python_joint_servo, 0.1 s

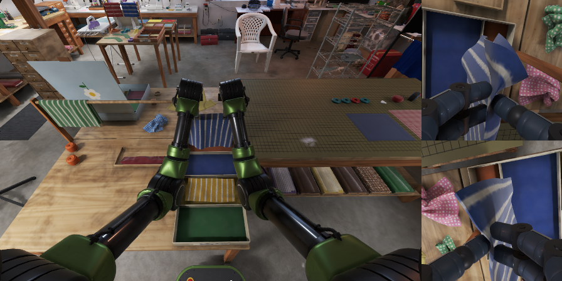R joints -16 42 90 -16 -81 -166, 741 -80 367, 22 -2 -97, -97 7 -22, 0, tips 0 -10 143, 12 7 145, -12 7 145. L joints -16 42 91 -16 -82 -165, 740 76 368, 22 2 -97, 97 7 23, 0, tips 0 8 144, 12 -8 146, -12 -8 145. Torso joints 677. Base. Head 0 48. Camera 115 0 881, 67 0 -74, 0 -100 0
right.servo_j([-0.272, 0.737, 1.579, -0.273, -1.421, -2.892])
right.gripper.move(0.000)
right.move_thumb(0.000, -0.010, 0.143)
right.move_index(0.012, 0.007, 0.145)
right.move_middle(-0.012, 0.007, 0.145)
left.servo_j([-0.278, 0.737, 1.580, -0.279, -1.424, -2.888])
left.gripper.move(0.000)
left.move_thumb(0.000, 0.008, 0.144)
left.move_index(0.012, -0.008, 0.146)
left.move_middle(-0.012, -0.008, 0.145)
torso.move(0.677)
base.move(0.000, 0.000, 0.000)
head.move(-0.001, 0.837)

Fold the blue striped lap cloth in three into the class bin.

right.servo_j([-0.270, 0.724, 1.559, -0.271, -1.399, -2.885])
right.move_thumb(0.000, -0.008, 0.143)
right.move_index(0.012, 0.004, 0.144)
right.move_middle(-0.012, 0.005, 0.145)
left.servo_j([-0.277, 0.723, 1.560, -0.277, -1.400, -2.880])
left.move_thumb(0.000, 0.005, 0.143)
left.move_index(0.012, -0.007, 0.145)
left.move_middle(-0.012, -0.007, 0.145)
head.move(-0.004, 0.837)
